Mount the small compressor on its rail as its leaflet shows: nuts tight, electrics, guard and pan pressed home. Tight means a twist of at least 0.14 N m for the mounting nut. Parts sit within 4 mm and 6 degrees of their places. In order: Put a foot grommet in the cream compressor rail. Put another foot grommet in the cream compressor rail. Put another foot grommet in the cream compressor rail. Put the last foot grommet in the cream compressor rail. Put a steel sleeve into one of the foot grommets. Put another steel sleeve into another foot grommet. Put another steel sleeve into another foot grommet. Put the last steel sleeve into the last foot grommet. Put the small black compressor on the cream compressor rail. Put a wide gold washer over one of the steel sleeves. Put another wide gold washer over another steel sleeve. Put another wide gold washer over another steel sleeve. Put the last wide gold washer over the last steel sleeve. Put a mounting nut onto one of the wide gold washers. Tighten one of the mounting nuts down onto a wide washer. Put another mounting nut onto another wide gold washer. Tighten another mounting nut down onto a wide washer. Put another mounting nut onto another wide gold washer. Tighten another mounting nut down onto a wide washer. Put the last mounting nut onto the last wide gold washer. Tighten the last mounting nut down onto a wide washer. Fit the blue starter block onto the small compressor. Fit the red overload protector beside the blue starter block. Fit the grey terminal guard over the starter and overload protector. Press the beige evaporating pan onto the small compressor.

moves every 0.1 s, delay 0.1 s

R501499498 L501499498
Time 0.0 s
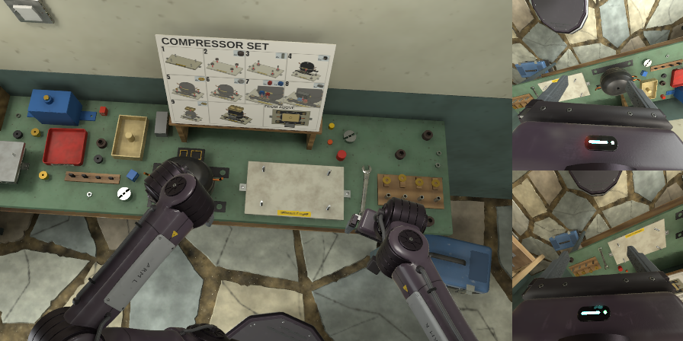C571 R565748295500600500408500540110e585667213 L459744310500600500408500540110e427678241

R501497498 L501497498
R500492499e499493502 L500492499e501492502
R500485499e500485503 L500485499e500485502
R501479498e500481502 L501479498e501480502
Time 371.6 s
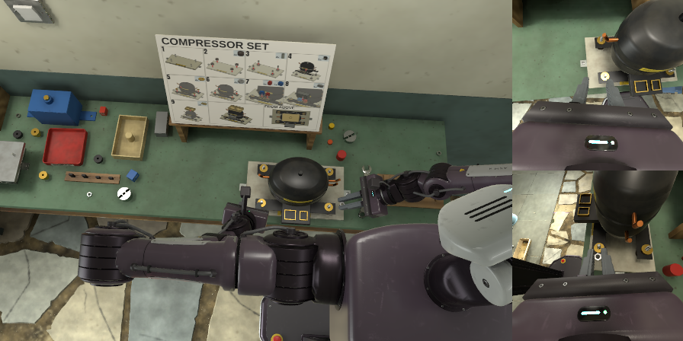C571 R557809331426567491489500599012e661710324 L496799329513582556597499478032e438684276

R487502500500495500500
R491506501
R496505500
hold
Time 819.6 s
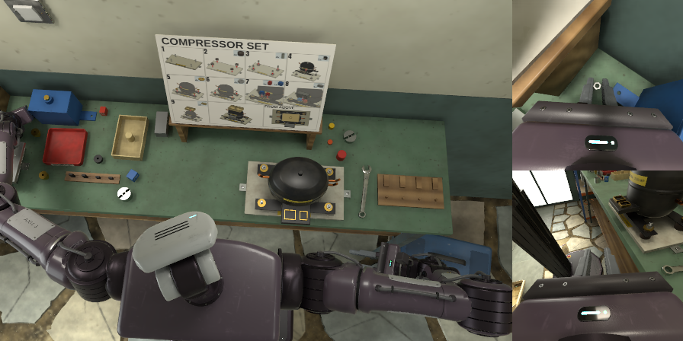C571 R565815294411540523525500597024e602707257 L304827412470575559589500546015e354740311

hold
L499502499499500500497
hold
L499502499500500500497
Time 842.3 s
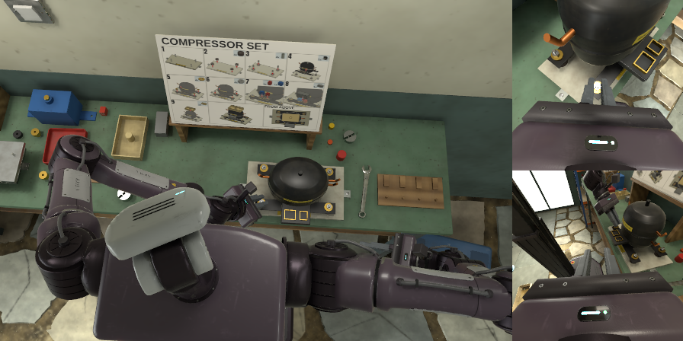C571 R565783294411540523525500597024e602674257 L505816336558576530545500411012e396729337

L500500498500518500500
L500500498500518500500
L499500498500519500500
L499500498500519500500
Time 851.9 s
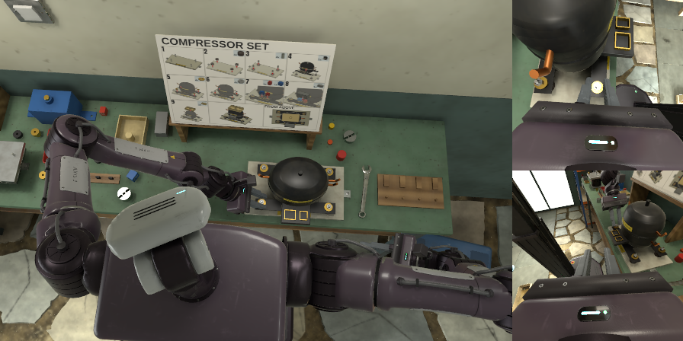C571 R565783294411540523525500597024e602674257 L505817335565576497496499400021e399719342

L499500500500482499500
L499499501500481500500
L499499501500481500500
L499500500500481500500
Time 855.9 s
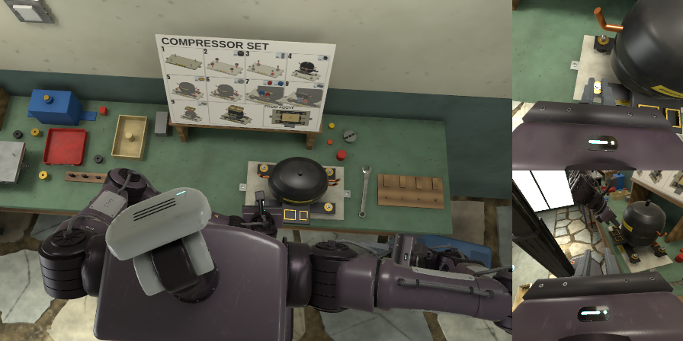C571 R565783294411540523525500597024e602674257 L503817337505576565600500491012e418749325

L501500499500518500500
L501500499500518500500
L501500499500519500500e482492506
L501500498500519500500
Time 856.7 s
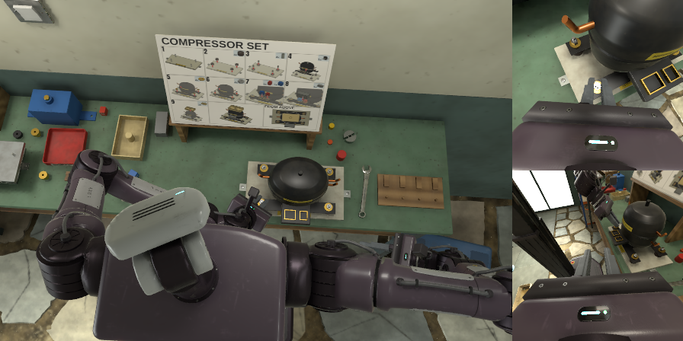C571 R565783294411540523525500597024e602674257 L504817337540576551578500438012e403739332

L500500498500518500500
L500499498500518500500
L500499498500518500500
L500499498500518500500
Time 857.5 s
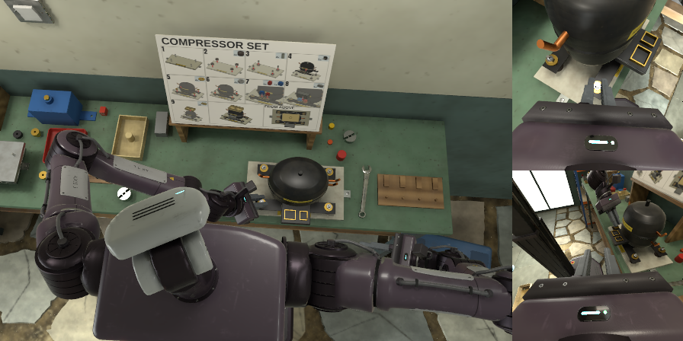C571 R565783294411540523525500597024e602674257 L505817336562576521532500405012e396727338

L500500498500519500500
L500500498500519500500
L500500498500518500500
L500500498500517500500
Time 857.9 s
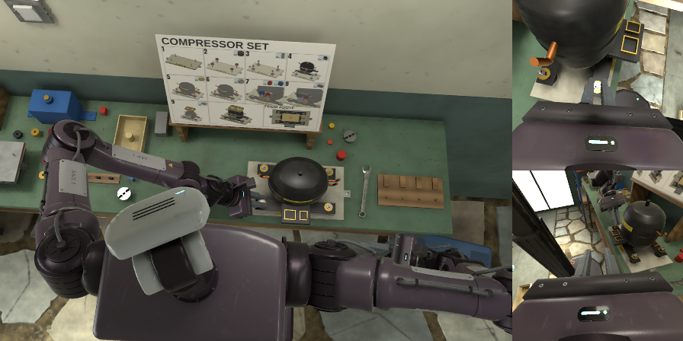C571 R565783294411540523525500597024e602674257 L505817335565576504507500400012e397722340

L500500498500515500500
L499500499500512500500
L499500499500507500500
hold
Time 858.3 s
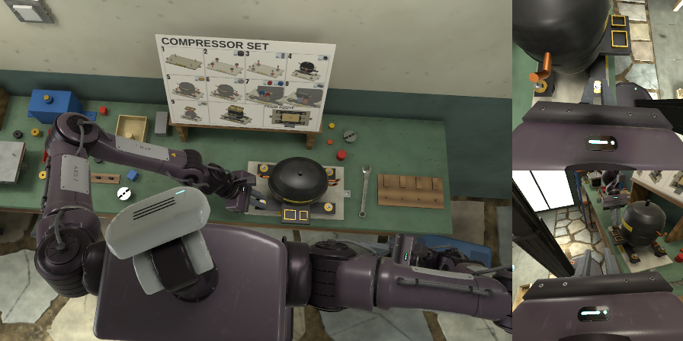C571 R565783294411540523525500597024e602674257 L505817335565576490485500401012e400718343

hold
L500500499500499500514
L500500499500499500509
L500500499500500500500
hold
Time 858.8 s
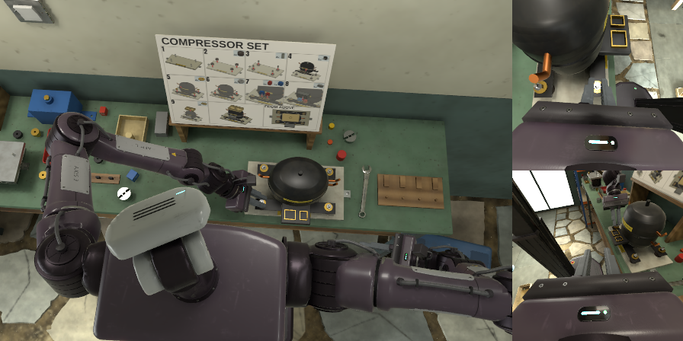C571 R565783294411540523525500597024e602674257 L505817335565576490486500401012e400718343

hold
L499499500
L499499500500499500500
L499499500500495500500
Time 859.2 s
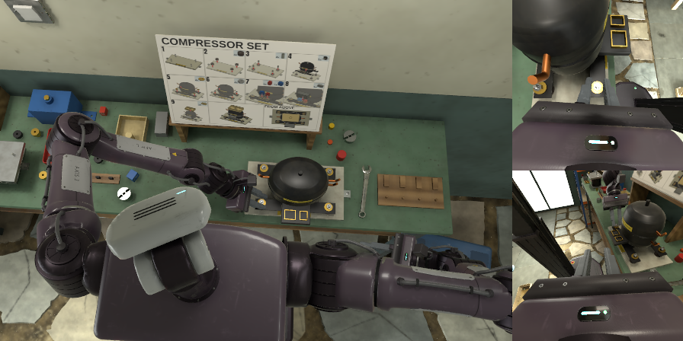C571 R565783294411540523525500597024e602674257 L505817335565576490485500401021e400718343

L499499499500490500500
L499499500500485500500
L499499500501482500500
L499499500501482500500
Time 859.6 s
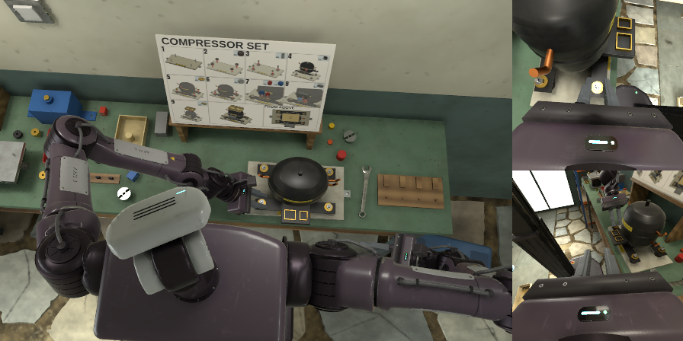C571 R565783294411540523525500597024e602674257 L505817335565576502503499400021e397722341

L499499501500482499500
L498500501500481499500
L498500500500481500500
L499499500500482500500
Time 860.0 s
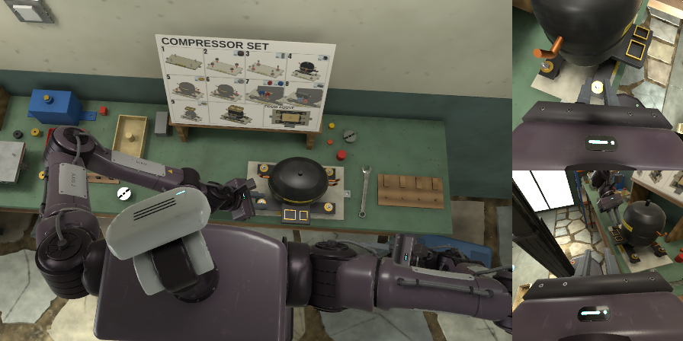C571 R565783294411540523525500597024e602674257 L505817336562576520532499405021e395728337

L499499500501482500500
L499499500501481500500
L499499500500481500500
L499500500500482500500
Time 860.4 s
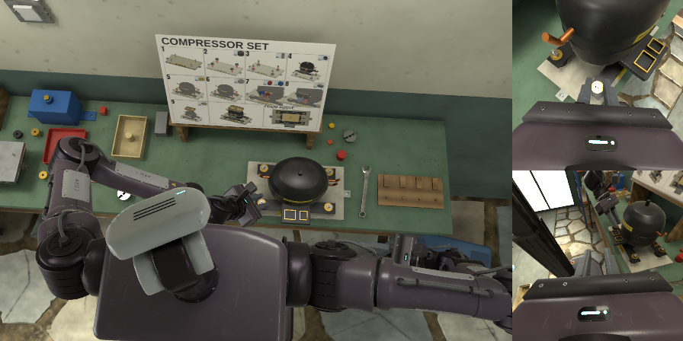C571 R565783294411540523525500597024e602674257 L505817336554576537558500418021e398734334

L499500500501482500500
L498500500501481500500
L498499500500481500500
L498499500500482500500
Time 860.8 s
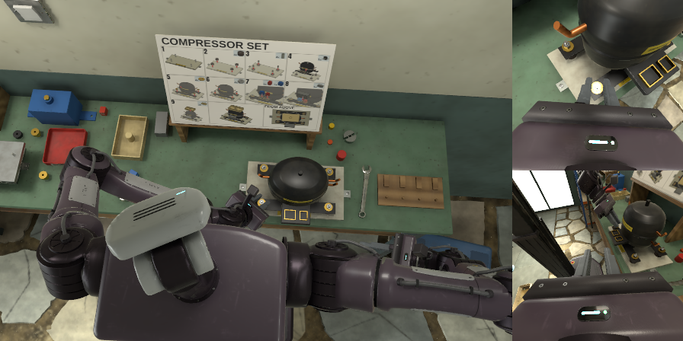C571 R565783294411540523525500597024e602674257 L505817337543576550576500435021e401739332

L498499499501482500500
L498500499501481500500
L498500500500481500500
L498499500500482500500
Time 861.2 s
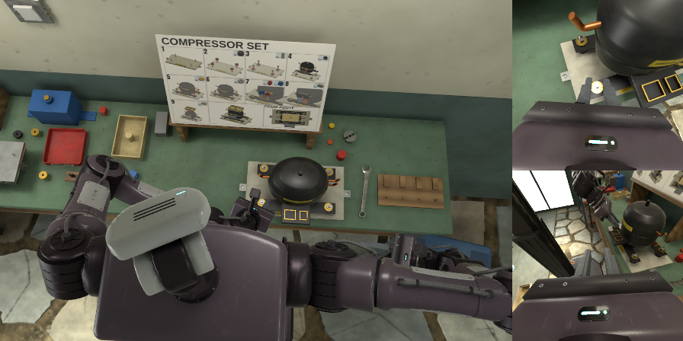C571 R565783294411540523525500597024e602674257 L504817337524576561593500463021e410746328

L497499499500482500500
L498499499500481500500
L498499499501481500500
L498499499501482500500
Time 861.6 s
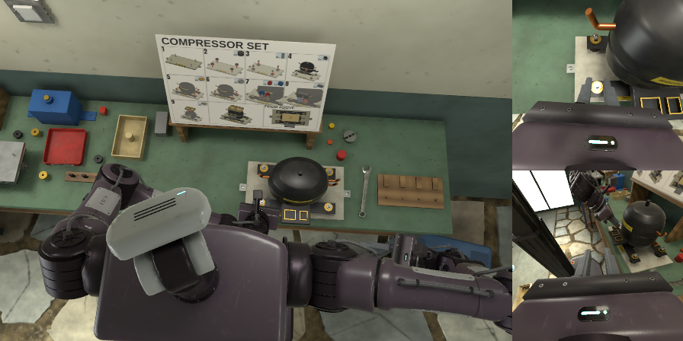C571 R565783294411540523525500597024e602674257 L503817337506576565600500491021e418750324

L499499499500483500500
L498500499500485500500
L498500499500487500500
L499499499500493500500
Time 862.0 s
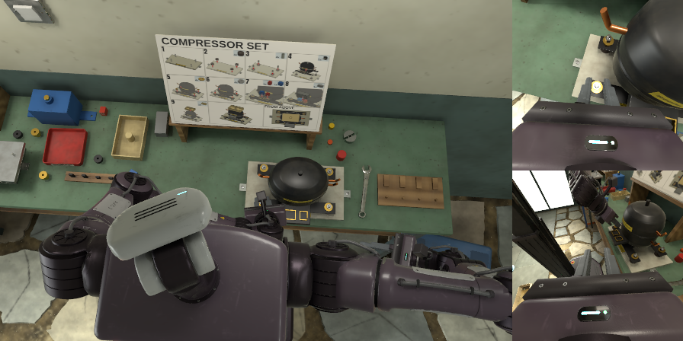C571 R565783294411540523525500597024e602674257 L503817337490576565599500516021e425753320

hold
hold
L498499500500500500479
hold
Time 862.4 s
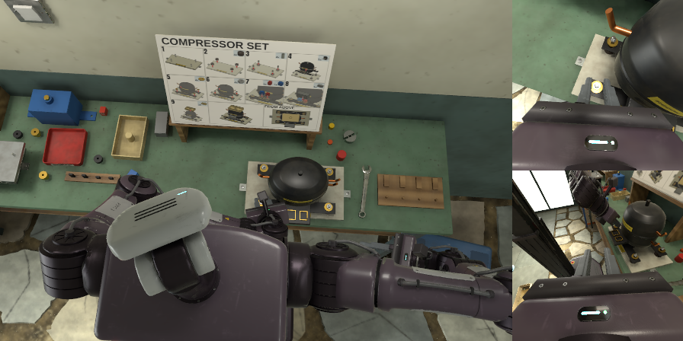C571 R565783294411540523525500597024e602674257 L503817337487576564598500520021e425753320

L499500499
hold
hold
hold
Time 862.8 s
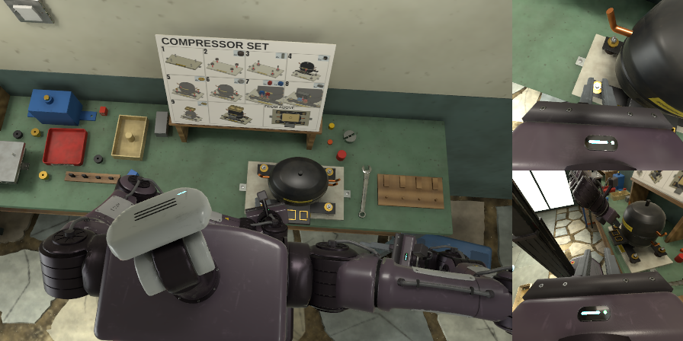C571 R565783294411540523525500597024e602674257 L503817337487576564598500520012e425753320

L500499499500501500500
L500499499500505500500
L500499499500511500500
L501499499500515500500
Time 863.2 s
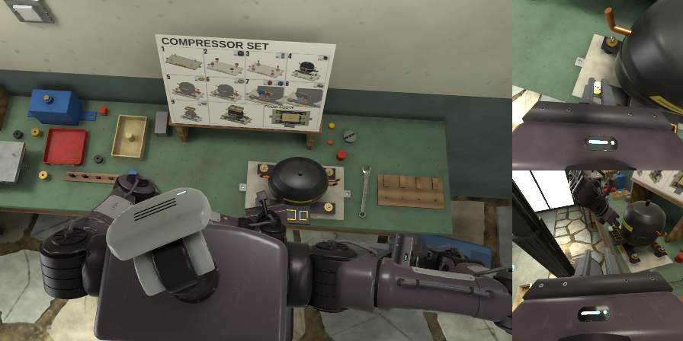C571 R565783294411540523525500597024e602674257 L503817337492576565599500512012e423752321

L501499499500517500500
L501499499500518500500
L501499499500519500500
L501499499500519500500
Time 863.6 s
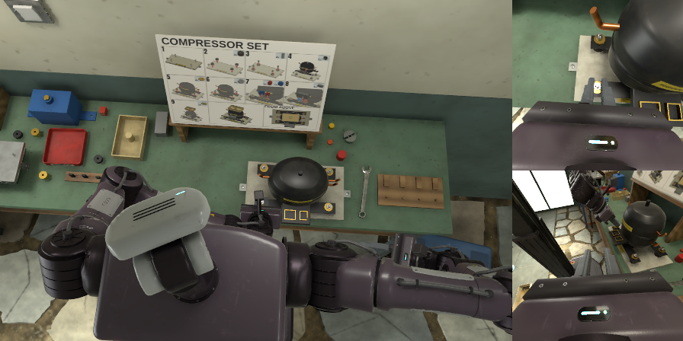C571 R565783294411540523525500597024e602674257 L503817337508576565599500488012e418750324

L501499499501518500500
L501499499500518500500
L501499499500518500500e483492505
L501499499501518500500e484491505
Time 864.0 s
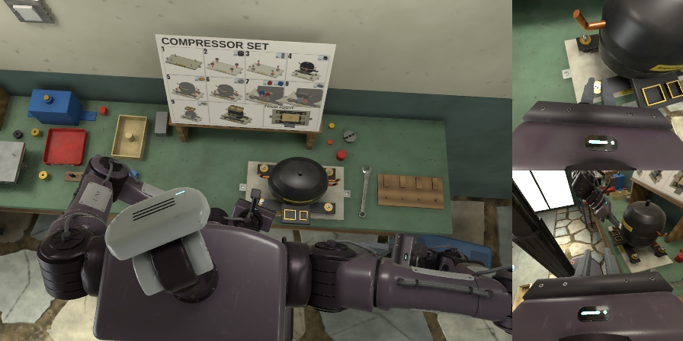C571 R565783294411540523525500597024e602674257 L504817337528576559590500457012e408744329

L501499499500518500500e484489506
L501499499500518499500e486487507
L501499498500518499500
L501499498500518500500
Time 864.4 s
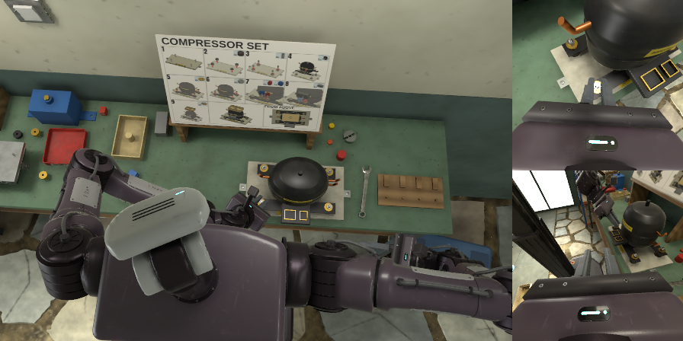C571 R565783294411540523525500597024e602674257 L504817337542576550577500436012e403740331

L501499498500519500500
L500499498500519499500
L500499498501518499500
L500499498501518500500
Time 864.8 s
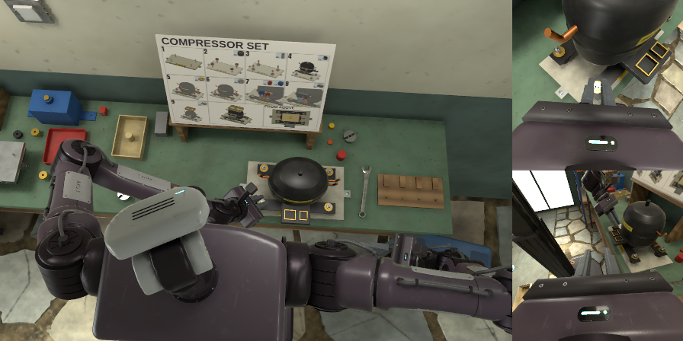C571 R565783294411540523525500597024e602674257 L505817336556576534552500414012e397732335

L500499498500518500500
L500499498500518500500
L500499498500518500500
L500499498500518500500
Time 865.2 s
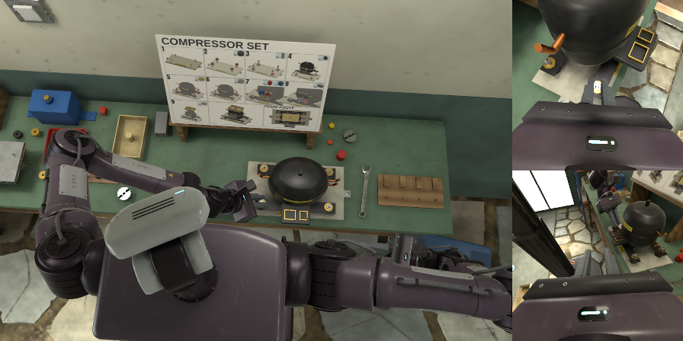C571 R565783294411540523525500597024e602674257 L505817336563576516525499403012e396726338

L500499499500518500500
L500499499500518500500
L500499499500518500500
L500499499500515499500
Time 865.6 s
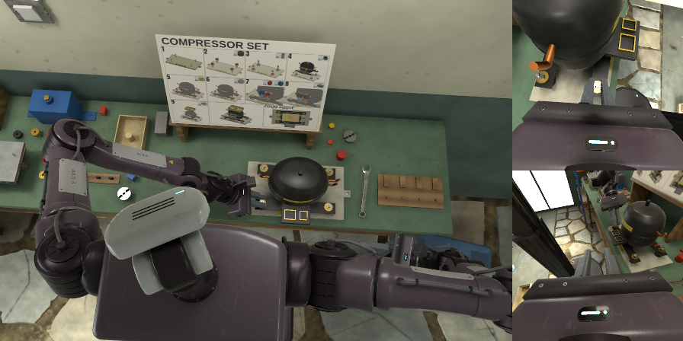C571 R565783294411540523525500597024e602674257 L505817335565576499500499400012e397721341

L500499499501511499500
L500499500501506500500
hold
L500499500
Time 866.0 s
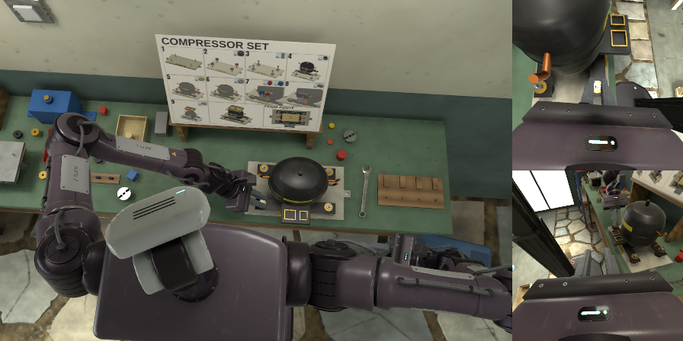C571 R565783294411540523525500597024e602674257 L505817335564576490485499401012e400718343

hold
L500499500500500499514
L500499500500500499509
hold
hold
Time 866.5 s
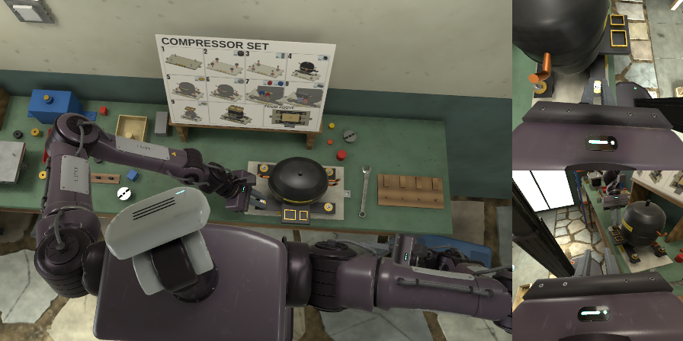C571 R565783294411540523525500597024e602674257 L505817335565575490485499401019e400718343

L498500499500499500500
L498499499500495500500
L499499500500490500500
L499499500501485500500
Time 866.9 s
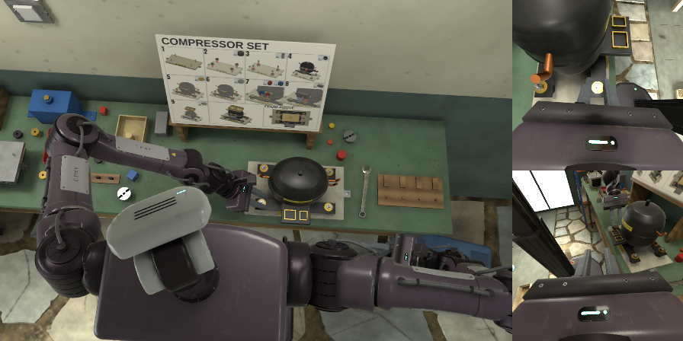C571 R565783294411540523525500597024e602674257 L505817335565575492488499401021e399719342

L499499500501482500500
L499500500500481500500
L498500500500481500500
L498500500500482500500
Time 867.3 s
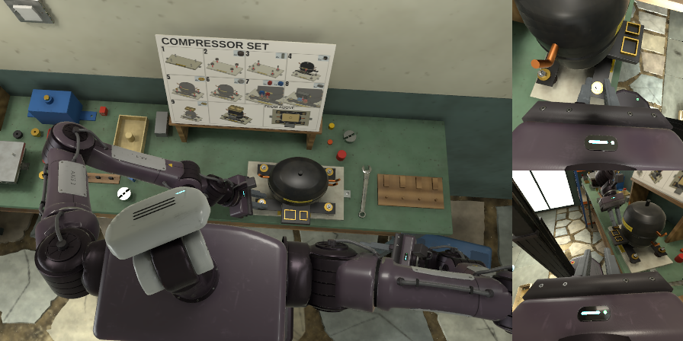C571 R565783294411540523525500597024e602674257 L505817335564576511518499402021e395725339

L499499501500482500500
L499499500501482500500
L499500499501482500500
L499500500500481500500e508513495
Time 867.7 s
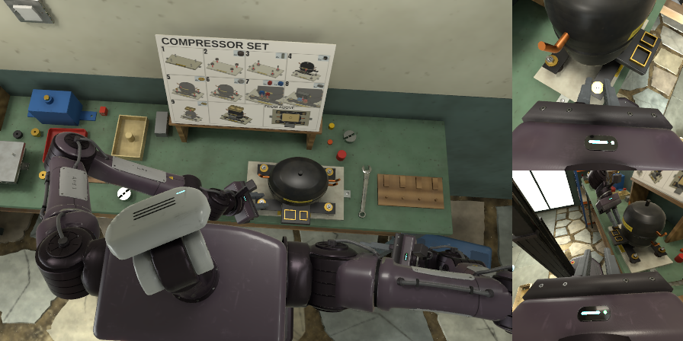C571 R565783294411540523525500597024e602674257 L505817336558576529545500411021e396731335

L498499500500481500500
L498499500501481500500
L499499500501482500500
L498500500500482500500
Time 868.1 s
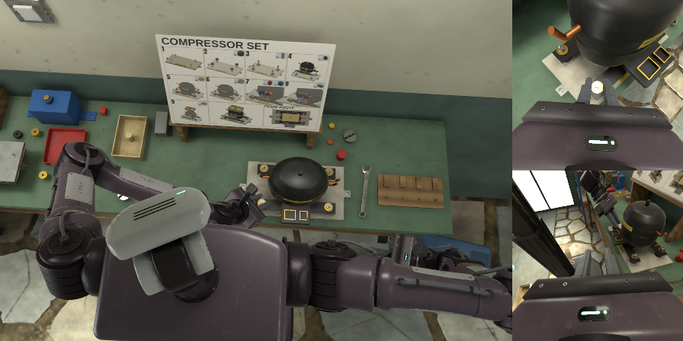C571 R565783294411540523525500597024e602674257 L505817336547576545569500427021e400737333

L498500500500481500500
L498499500501481500500
L499499500501482500500
L498500499500482500500
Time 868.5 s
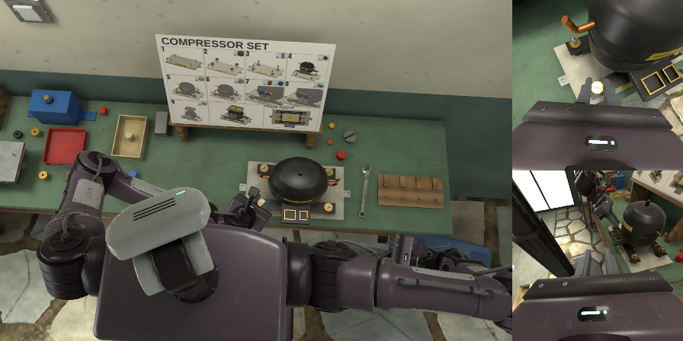C571 R565783294411540523525500597024e602674257 L504817337533576557587500450021e407743330

L498499500500482500500
L498499499500481500500
L498500499501481500500
L498500499501482500500
